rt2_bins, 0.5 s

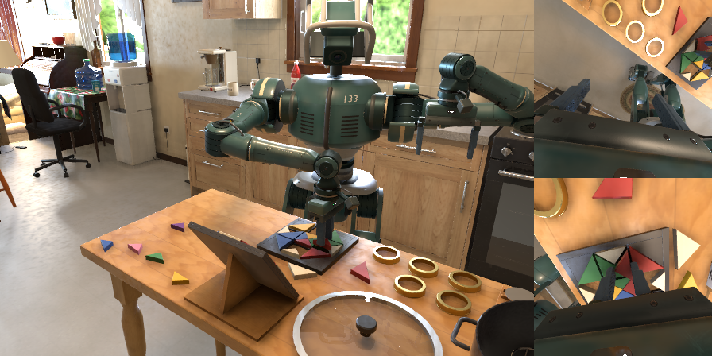R 376 46 53, 0 0 -100, 94 -35 0, 28. L 255 318 282, 0 0 -100, 0 -100 0, 110. Base. Camera 1318 194 590, -89 -29 -36, -31 95 -1

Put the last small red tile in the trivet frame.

0 129 129 124 128 128 129 195 128 128 128 128 128 128 0 128 128 128
